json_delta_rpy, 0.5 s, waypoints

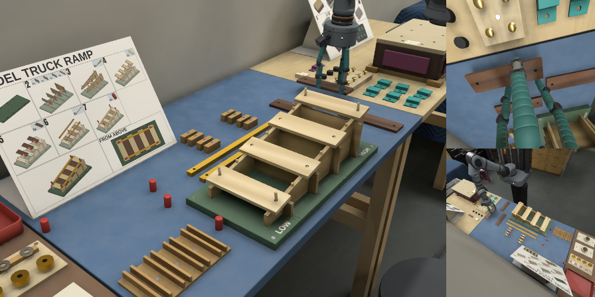R 513 -20 31, 0 0 -100, -86 -51 -1, 75. Base. Camera -75 1241 572, 55 -67 -50, -77 -64 0

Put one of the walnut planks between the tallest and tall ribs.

{"arm": {"position": {"x": -35.9, "y": 78.9, "z": 57.1}, "rotation": {"roll": -0.1, "pitch": -0.4, "yaw": 0.0}, "grip": 0.52}, "base": {"forward": 0.0, "left": 0.6, "turn_left": 0.0}}
